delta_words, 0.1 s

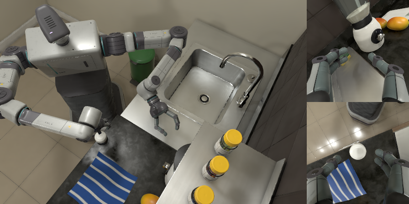R -256 1068 403, -9 99 11, 80 0 61, 83, tips 0 -51 146, 12 50 147, -12 50 147. L 103 1029 399, 51 35 -78, -81 51 -30, 49, tips 0 34 145, 12 -33 146, -12 -32 146. Camera 1192, 2 88 47, 100 -2 0

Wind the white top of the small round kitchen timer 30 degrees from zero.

R down 6 open 1t500499500i500500500m500500500 L right 0 open 1t500500500i500500500m500500500
